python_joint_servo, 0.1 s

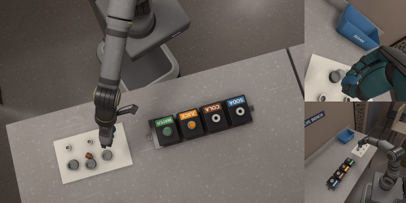R joints 21 8 -24 110 1 26 3, 403 -313 163, 0 -1 -100, 68 -73 0, 14, tips 13 25 104, 18 52 105, 3 52 106. Torso joints 537. Base. Camera 484 -203 1094, -11 8 -99, 54 84 0
arm.servo_j([0.361, 0.135, -0.412, 1.925, 0.023, 0.446, 0.047])
arm.gripper.move(0.014)
arm.move_thumb(0.013, 0.025, 0.104)
arm.move_index(0.018, 0.052, 0.105)
arm.move_middle(0.003, 0.052, 0.106)
torso.move(0.537)
base.move(0.000, 0.000, 0.000)

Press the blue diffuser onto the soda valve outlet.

arm.servo_j([0.220, 0.063, -0.391, 2.001, -0.170, 0.447, 0.282])
arm.gripper.move(0.000)
arm.move_thumb(0.013, 0.036, 0.102)
arm.move_index(0.017, 0.045, 0.103)
arm.move_middle(0.003, 0.048, 0.104)
